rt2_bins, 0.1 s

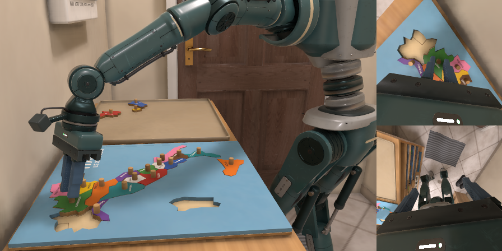R 331 -120 331, 0 0 -100, 0 -100 0, 110. L 9 852 47, -3 25 -97, 99 11 0, 21. Base. Camera -607 1014 375, 77 -55 -32, -59 -81 0

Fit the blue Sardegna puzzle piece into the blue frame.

0 128 128 128 128 128 128 0 128 128 133 128 128 128 193 128 128 128
